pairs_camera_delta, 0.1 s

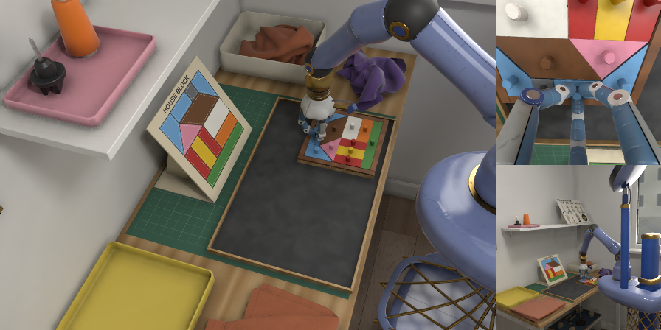R 194 -90 1421, 8 63 77, -74 55 -38, 7, tips 0 -12 146, 8 5 146, -11 6 146. Base. Camera 1092, -8 -63 -77

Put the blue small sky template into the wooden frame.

position x=+0 y=+0 z=+0 grip=+5 thumb thumb_x=+0 thumb_y=-3 thumb_z=+0 index index_x=+2 index_y=+1 index_z=+0 middle middle_x=-2 middle_y=+2 middle_z=+0 | base forward=+0 left=+0 turn_left=+0.0
